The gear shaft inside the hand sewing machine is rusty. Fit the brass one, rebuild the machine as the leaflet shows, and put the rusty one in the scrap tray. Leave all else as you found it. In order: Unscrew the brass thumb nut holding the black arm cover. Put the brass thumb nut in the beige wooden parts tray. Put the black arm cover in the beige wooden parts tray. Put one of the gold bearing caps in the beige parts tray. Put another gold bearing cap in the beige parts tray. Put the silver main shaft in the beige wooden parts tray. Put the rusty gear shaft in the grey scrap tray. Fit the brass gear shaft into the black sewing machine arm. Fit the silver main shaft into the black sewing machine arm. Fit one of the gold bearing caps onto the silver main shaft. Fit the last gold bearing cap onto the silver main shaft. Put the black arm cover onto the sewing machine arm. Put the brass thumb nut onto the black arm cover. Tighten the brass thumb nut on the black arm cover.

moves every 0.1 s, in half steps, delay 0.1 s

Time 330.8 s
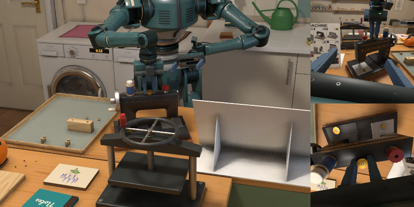C524 R487667650501600503599498515024e436626702 L523662698463507407410523538110e618645760

R501502496498514500500
R501502496498526500500
R501502496500520500500
hold
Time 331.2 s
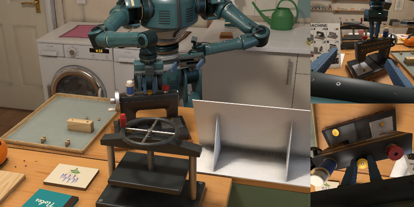C524 R487667650502600503600498505024e436626703 L523662698463507407410523538110e618645760

hold
R501502496498516500500
R501502496498526500500
R501502496498520500500
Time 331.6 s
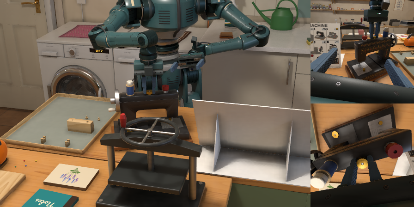C524 R487667650502600503600498498024e436626702 L523662698463507407410523538110e618645760

hold
hold
R501502496500524500500
R501502494500544500500
